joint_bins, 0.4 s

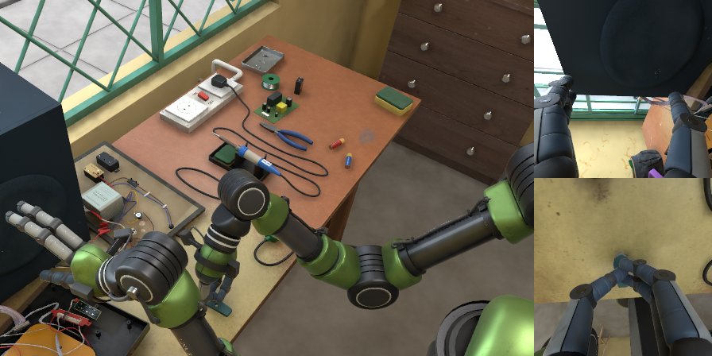R joints -32 33 101 35 -107 140, 515 117 30, 1 0 -100, 1 -100 0, 0, tips 0 -3 144, 12 4 146, -12 2 145. L joints 9 31 121 0 -107 0, 711 321 232, 98 15 -9, -9 -1 -100, 126, tips 0 75 145, 12 -74 147, -12 -74 147. Torso joints 356. Camera 188 585 917, 33 -63 -70, -83 -55 10

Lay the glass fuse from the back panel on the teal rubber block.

128 127 128 128 129 127 0 128 128 128 128 128 128 128 128 128 128 128 128 128 128 128 255 128 128 128 128 128 128 128 128 128 128
